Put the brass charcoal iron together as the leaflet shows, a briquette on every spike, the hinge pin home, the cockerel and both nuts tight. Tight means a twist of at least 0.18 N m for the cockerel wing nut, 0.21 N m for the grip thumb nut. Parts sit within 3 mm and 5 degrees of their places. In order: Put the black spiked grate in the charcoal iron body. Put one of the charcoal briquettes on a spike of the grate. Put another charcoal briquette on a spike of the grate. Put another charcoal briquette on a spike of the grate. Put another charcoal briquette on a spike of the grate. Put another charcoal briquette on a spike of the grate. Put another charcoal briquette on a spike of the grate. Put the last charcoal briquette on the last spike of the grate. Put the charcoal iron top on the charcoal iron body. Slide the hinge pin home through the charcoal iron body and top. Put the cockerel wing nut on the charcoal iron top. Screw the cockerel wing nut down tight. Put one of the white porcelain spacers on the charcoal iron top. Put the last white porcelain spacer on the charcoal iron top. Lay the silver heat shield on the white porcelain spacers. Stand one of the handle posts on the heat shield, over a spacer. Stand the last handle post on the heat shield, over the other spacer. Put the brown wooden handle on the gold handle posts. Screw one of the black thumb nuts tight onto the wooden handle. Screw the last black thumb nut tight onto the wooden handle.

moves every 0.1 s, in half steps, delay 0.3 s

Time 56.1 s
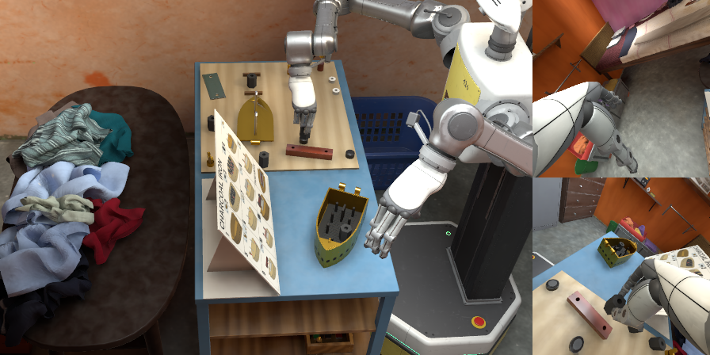C545 R538828622500600501511501401011t515531633i516570635m507549568r489547560e564783728 L566745457500600500572500570104t509510633i525388635m507387635r489387631e665734470

R530498398t500518495
R530498400t500518495
R532500400t500518494
R530498398500502502500t499518494
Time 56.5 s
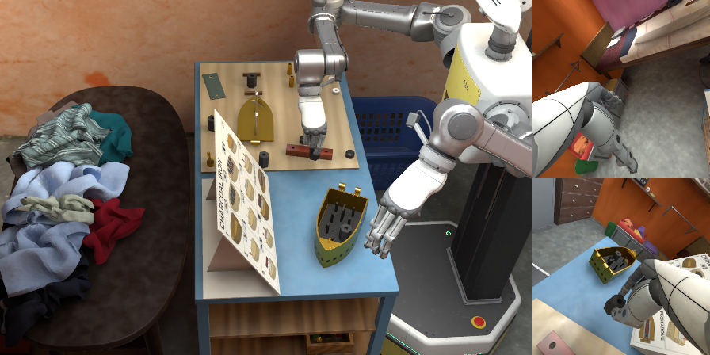C545 R544828600501600501511501401012t515531634i516570635m507549568r489547560e554785711 L566745457500600500572500570104t509510633i525388635m507387635r489387631e665734470

R530498400t499518494
R527498405t499517495
R522502419t499517495
R518508438t499517495
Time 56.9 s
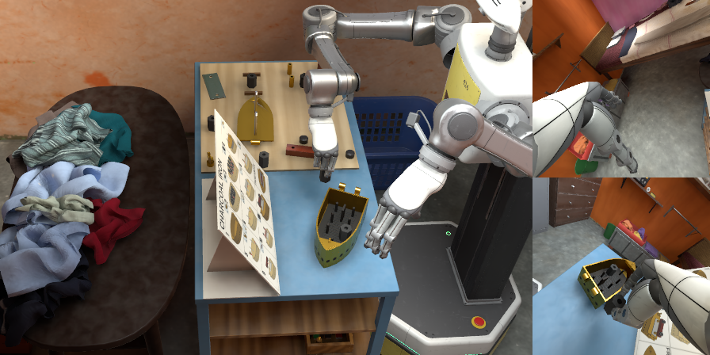C545 R551828578500600501511501401011t515531634i516570635m507549568r489547560e548787690 L566745457500600500572500570104t509510633i525388635m507387635r489387631e665734470

R512524462t499517495
R506536481t499517495
R503528494t499517495
Rt499517495
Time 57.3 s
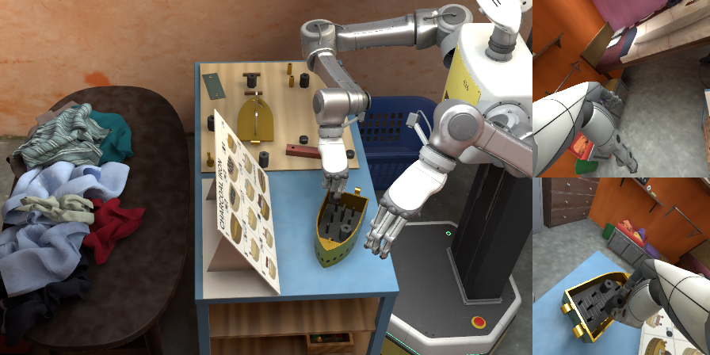C545 R555829561500600501511501401012t515531634i516570635m507549568r489547560e547788673 L566745457500600500572500570104t509510633i525388635m507387635r489387631e665734470

Rt499517495
R502498502t499517495
Rt499517495
Rt499517495
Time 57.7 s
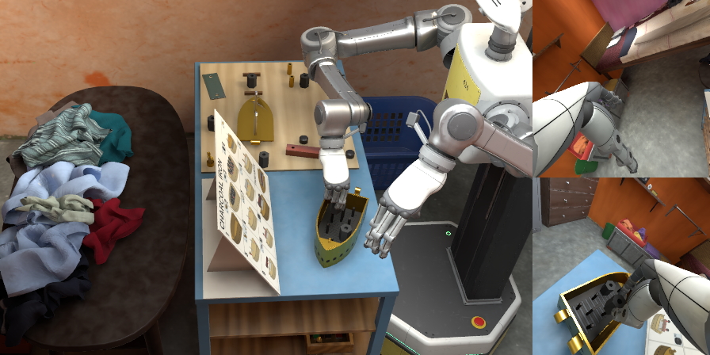C545 R556834558500600501510501401012t515531634i516570635m507549568r489547560e548792670 L566745457500600500572500570104t509510633i525388635m507387635r489387631e665734470

R501498504t499517495
Rt499517495
R501498504t499517495
Rt498517495
Rt498517495
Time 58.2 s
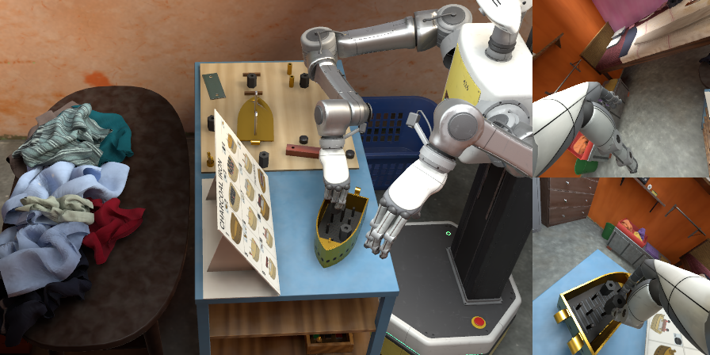C545 R556834558500600501510501401012t515531634i516570635m507549568r489547560e548792670 L566745457500600500572500570104t509510633i525388635m507387635r489387631e665734470

Rt498517495
R500500502498502500500t498517495
R497506506496504499500t498517495
R495510505494504499500t498517495
R497514506t498517495
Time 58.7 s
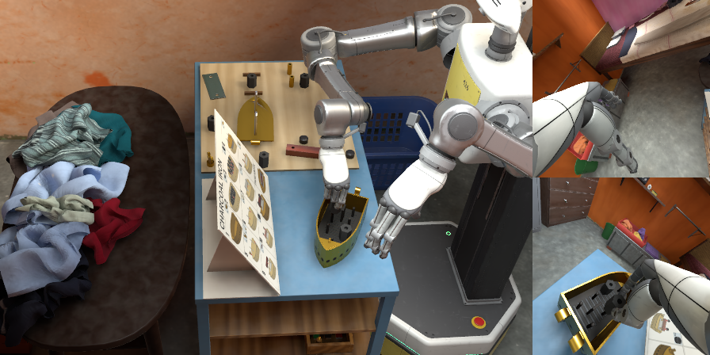C545 R556834558500600500510501401012t515531634i516570635m507549568r489547560e548792671 L566745457500600500572500570104t509510633i525388635m507387635r489387631e665734470

R502520502t498517495
R502528502t498517495
R502534500t498517495
R502536502t498517495
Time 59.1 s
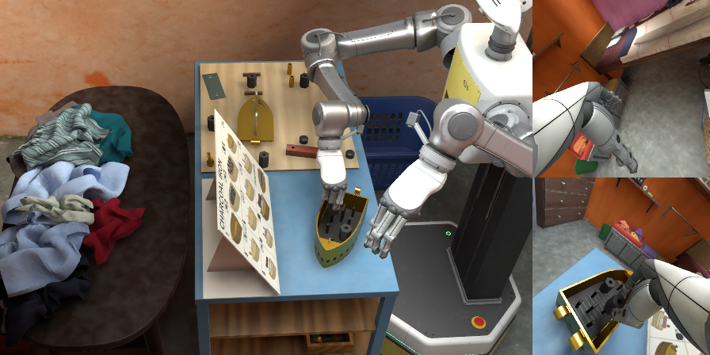C545 R555837559501600498508498400012t515531634i516569635m507549568r489547560e548795672 L566745457500600500572500570104t509510633i525388635m507387635r489387631e665734470

R502528502t498517495
R502520502t498517495
R502510502t498517495
Rt498517495
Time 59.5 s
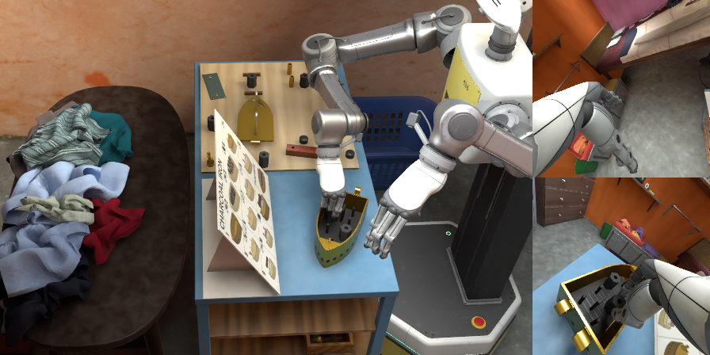C545 R555844559501600498508498400012t515531634i516569635m507549568r489547560e550799673 L566745457500600500572500570104t509510633i525388635m507387635r489387631e665734470

Rt498517495
Rt498517495
Rt498517495
Rt499509498i502491498
Rt500501500i500499500
Rt500499500i500501500
hold
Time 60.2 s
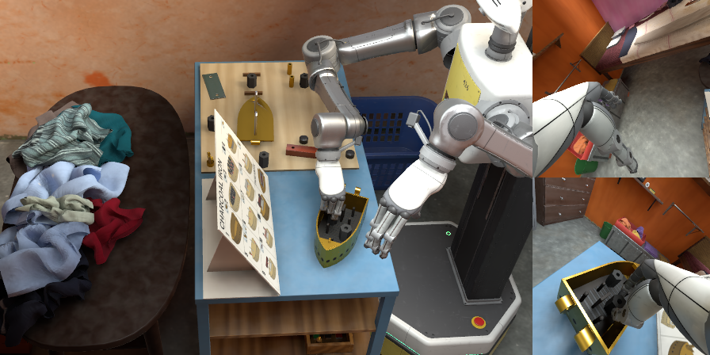C545 R555846559500600498508498400012t515531634i516569635m507549568r489547560e550801673 L566745457500600500572500570104t509510633i525388635m507387635r489387631e665734470

Rt500499500i500501500
hold
R502484502
R502460502
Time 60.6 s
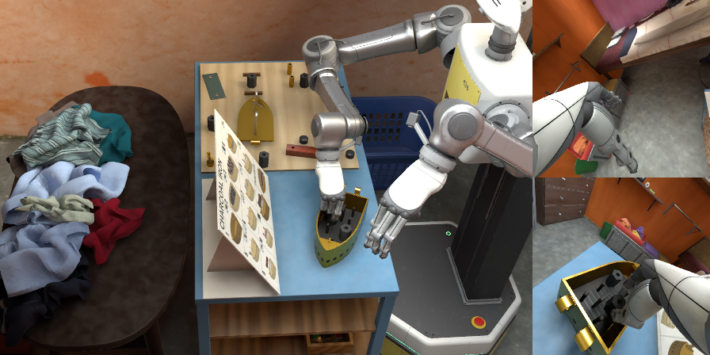C545 R555846559500600498508498400015t515529634i516571635m507549568r489547560e550801673 L566745457500600500572500570104t509510633i525388635m507387635r489387631e665734470

R502446509
R502446519t500499500m500499504r500498503
R499460538i500501500m500498507r500497507
R496480564i500502500m500498508r500497507
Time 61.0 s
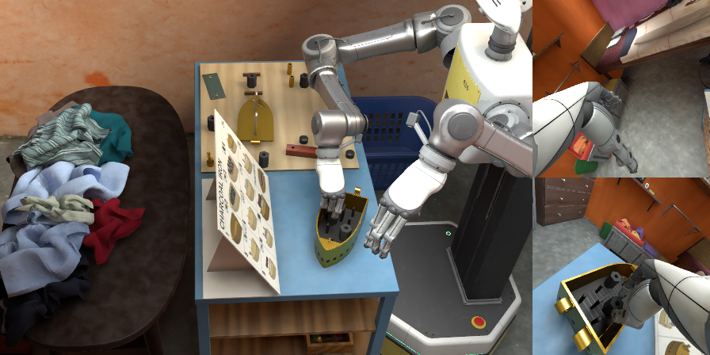C545 R555843559500600498508498400015t515529634i516572635m507549568r489547560e549799673 L566745457500600500572500570104t509510633i525388635m507387635r489387631e665734470

R495494591500498500500t500499500m500500505r500499506
R493500607500496498500m500501504r500500504e511488598
R492500615m500500502
R493500619502498498500m500500502
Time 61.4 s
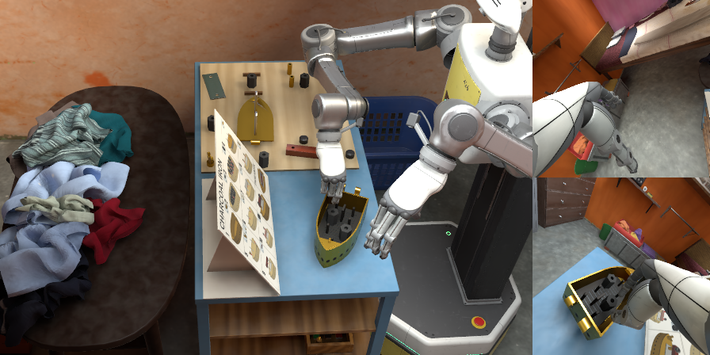C545 R554835566500600497508497400016t515528634i516573635m507546574r489544567e549794680 L566745457500600500572500570104t509510633i525388635m507387635r489387631e665734470

R493500619502496500500m500500502r500500501
R491500618
R491500618m499500502
R491498617502498498500
